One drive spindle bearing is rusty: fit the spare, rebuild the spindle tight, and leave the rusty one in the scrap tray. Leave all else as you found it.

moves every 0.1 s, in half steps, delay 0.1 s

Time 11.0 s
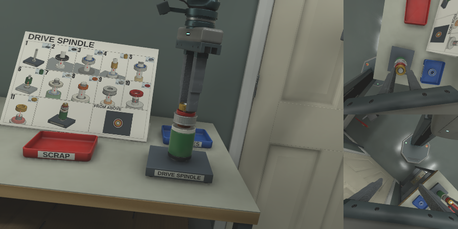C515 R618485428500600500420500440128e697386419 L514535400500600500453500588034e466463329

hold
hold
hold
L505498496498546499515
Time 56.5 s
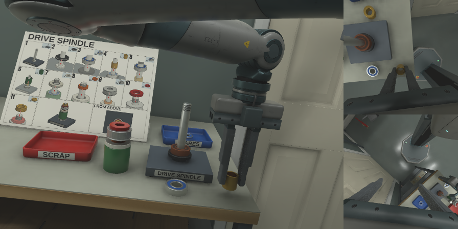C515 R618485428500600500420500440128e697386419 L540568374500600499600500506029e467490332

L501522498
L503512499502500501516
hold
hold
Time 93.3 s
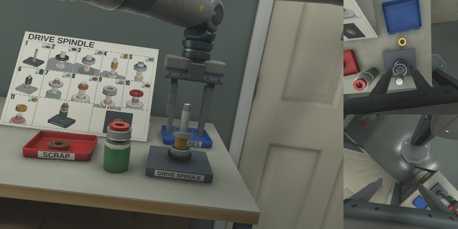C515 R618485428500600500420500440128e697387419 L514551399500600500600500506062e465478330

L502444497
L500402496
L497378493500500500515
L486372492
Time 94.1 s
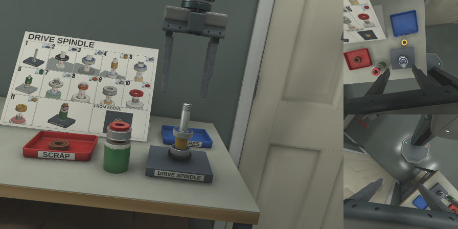C515 R618485428500600500420500440128e697386419 L506525397500600500600500506077e464465323

L360504458
L366530460
L380554463
L411568473
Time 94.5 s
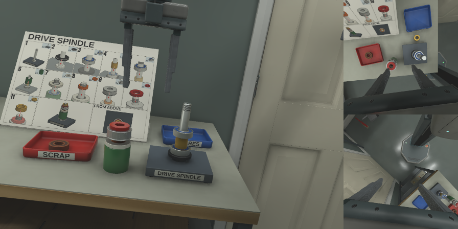C515 R618485428500600500420500440128e697386419 L485528391501600500600499506077e461468310

L445572483
L475556492
L491536495
L499518497
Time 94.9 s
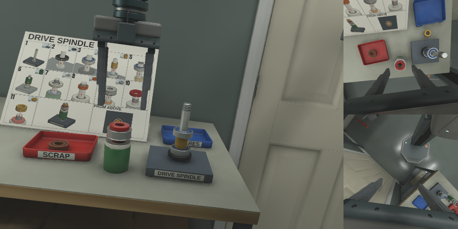C515 R618485428500600500420500440128e697386419 L478538389500600500600500506077e460473306

hold
hold
hold
hold
L499516502
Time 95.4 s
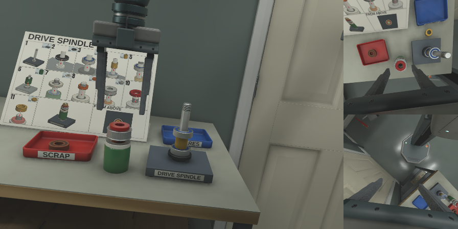C515 R618485428500600500420500440128e697386419 L478539389500600500600500506077e460473306

L496534502
L498556503
L499570502
L502576501e501530503
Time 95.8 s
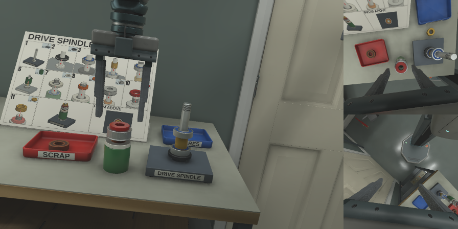C515 R618485428500600500420500440128e697386419 L477546389500600500600500506077e460476306

L501580498
L503578499
L503576499
L503570499
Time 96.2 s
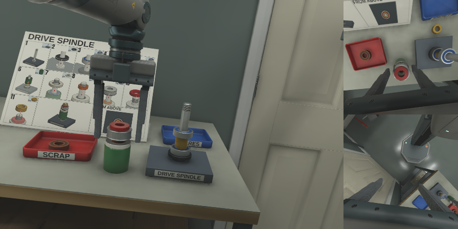C515 R618485428500600500420500440128e697386419 L477558390500600500600500506077e460481307

L501560498
L501544498
L502526497
L503512499
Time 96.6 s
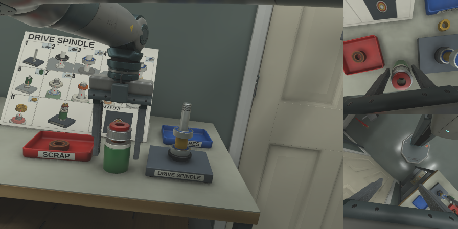C515 R618485428500600500420500440128e697386419 L477566389500600500600500506077e461485307

L503504499
hold
L501498498500500500460
L501498498500500500460
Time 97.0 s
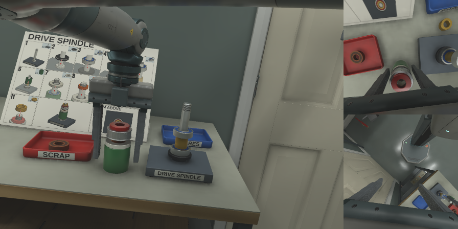C515 R618485428500600500420500440128e697386419 L477567390500600500600500506057e461486307

L501498498500500500460
L501498498500500500490
L501498498500500500490
L501498498500500500490
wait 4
L503472499
L503442499
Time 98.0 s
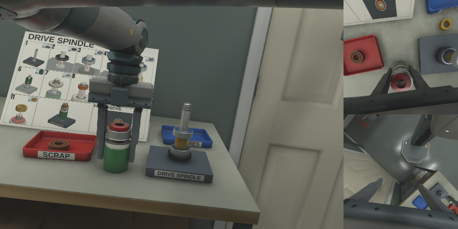C515 R618485428500600500420500440128e697386419 L477567389500600500600500506057e461486307

L504408500
L505384499e496446495
L512374500e496438502
L518370501
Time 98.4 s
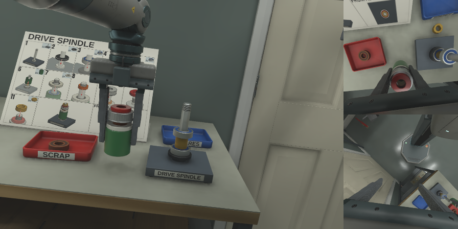C515 R618485428500600500420500440128e697386419 L478552389500600501600500506057e460479306

L527372505
L537374508
L551380512
L563388515
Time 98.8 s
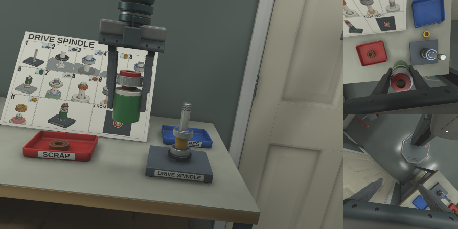C515 R618485428500600500420500440128e697387418 L482533391500600500600500506057e460470308

L583404521
L597422525
L609448528
L614472528e519472577
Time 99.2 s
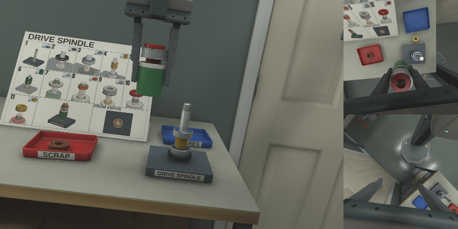C515 R618485428500600500420500440128e697387418 L496520394500600500600500506057e462463317

L612500527
L602526524
L573558518
L542582511
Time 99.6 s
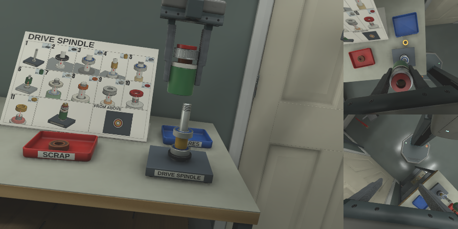C515 R618485428500600500420500440128e697386419 L511523398499600500600501506057e465463328

L520590505
L509584501
L505562499
L504538498
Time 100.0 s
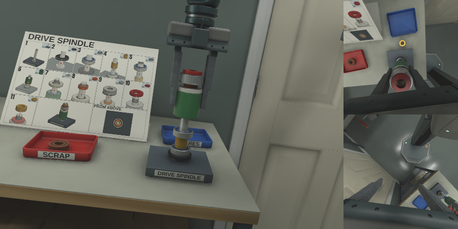C515 R618485428500600500420500440128e697386419 L514536399500600500600500506057e465470330

L503516499
hold
L501500498
hold
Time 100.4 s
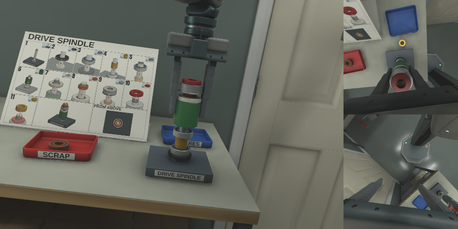C515 R618485428500600500420500440128e697386419 L514539399500600500600500506057e465472330

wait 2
L499504497
L499514497
L498524496
L498528499
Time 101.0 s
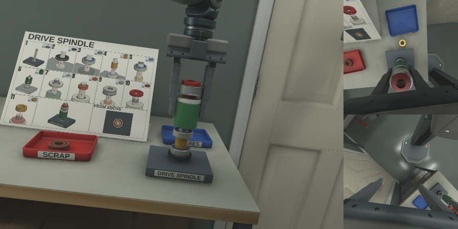C515 R618485428500600500420500440128e697386419 L514540399500600500600500506057e465473330

L499530497
L499532497
L499534497
L499534497
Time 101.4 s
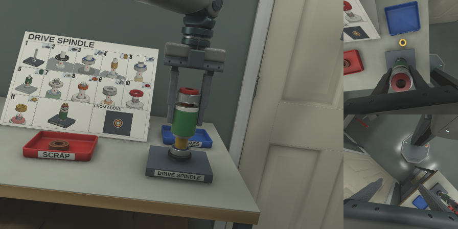C515 R618485428500600500420500440128e697386419 L513546399500600500600500506057e465476329

L501534498e500516500
L501532498e500514500
L501532498e502516504
L501532498e502520504
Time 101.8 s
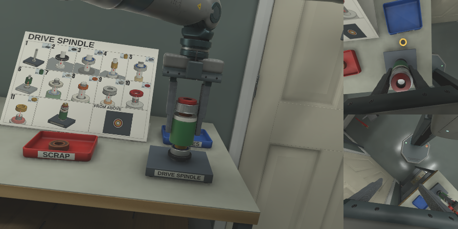C515 R618485428500600500420500440128e697386419 L513551399500600500600500506057e465479329

L503530499e503518507
L503524499
L503514499
L501508498500500500516
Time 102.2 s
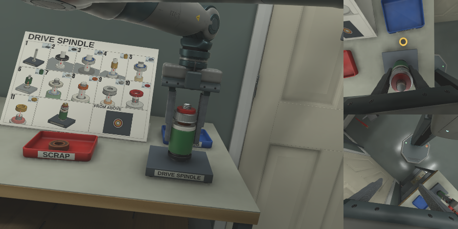C515 R618485428500600500420500440128e697387419 L513556399500600500600500506057e465481330

hold
hold
hold
hold
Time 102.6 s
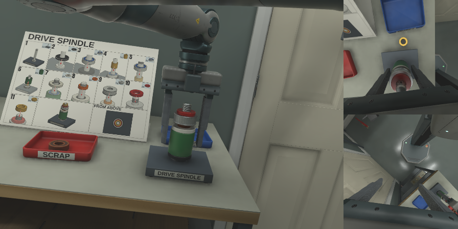C515 R618485428500600500420500440128e697387419 L513557399500600500600500506073e465482330

hold
L501476498
L501450498
L501414498
L502388497
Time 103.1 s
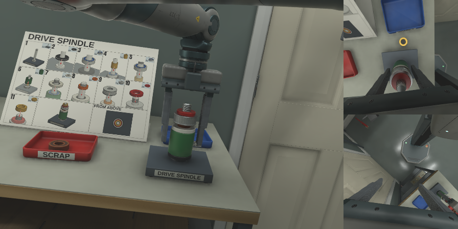C515 R618485428500600500420500440128e697387419 L513553400500600500600500506073e465479330

L503370495
L504364498500500500482e504422505
L507378516
L510400538
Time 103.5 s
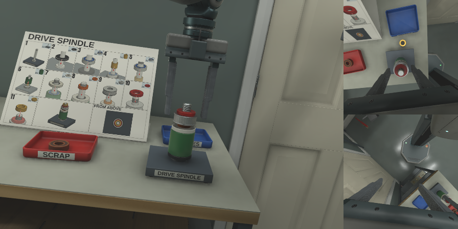C515 R618485428500600500420500440128e697386419 L513534399500600500600500506056e465468330

L514444574
L517484601
L518532606
L519570597
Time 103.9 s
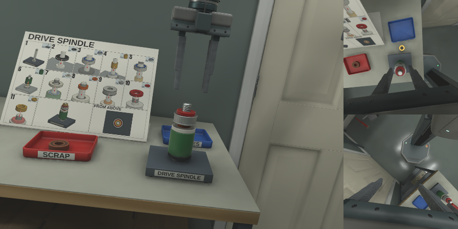C515 R618485428500600500420500440128e696386419 L515526410500600500600500506055e470465341

L517602573
L514622550
L510632529
L508632518e512572519
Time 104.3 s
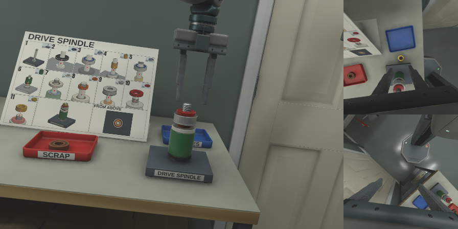C515 R618485428500600500420500440128e697386419 L518541422500600499600500506055e474474350

L504616509
L500590504
L499560502
L498534499
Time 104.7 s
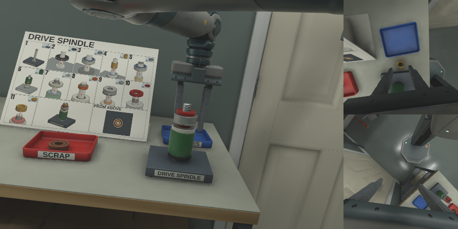C515 R618485428500600500420500440128e697386419 L518558424500600499600500506055e476483351

L499516497
hold
hold
hold
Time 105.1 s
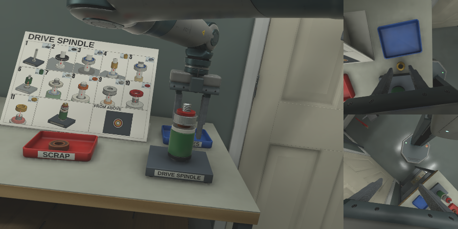C515 R618485428500600500420500440128e697386419 L518561424500600500600500506055e476484351

hold
L500520500
L500540500
L498556499
L498558499
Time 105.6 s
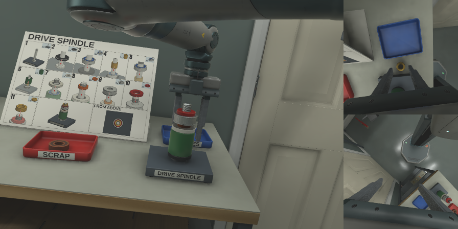C515 R618485428500600500420500440128e697386419 L518565425500600500600500506055e476487352

L499544497
L499530497
hold
hold
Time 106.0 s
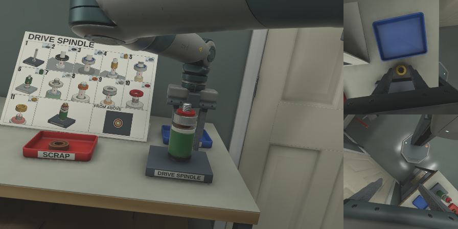C515 R618485428500600500420500440128e697386419 L518572425500600500600500506055e477490351

hold
L501500498500500500460
L501498498500500500460
L501498498500500500462
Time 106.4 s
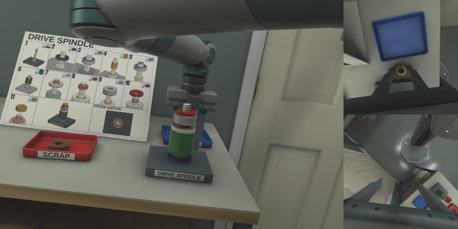C515 R618485428500600500420500440128e697386419 L518572425500600500600500506034e477490351

hold
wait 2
L501474498502480501500
L501448498502460501500
L499416497500436500500
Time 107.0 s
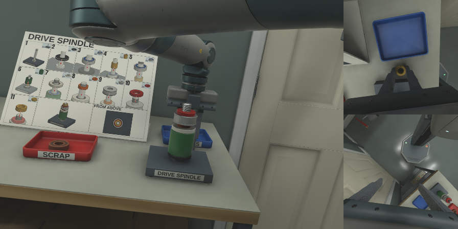C515 R618485428500600500420500440128e697386419 L518570425500600500599500514034e476489351

L499396495500418500500
L498388492500408500500
L498390487500402500500e491444492
L500394484500400500500e492442493
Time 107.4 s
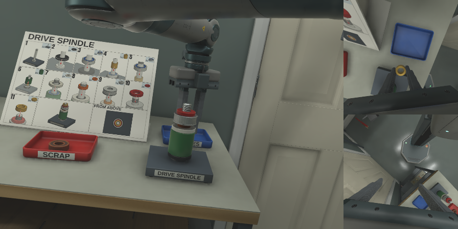C515 R618485428500600500420500440128e697386419 L517554424500600501583500556034e475482350

L501400482498400499500e492442493
L501406479498398499500
L499412478500400500500
L496414472500406500500
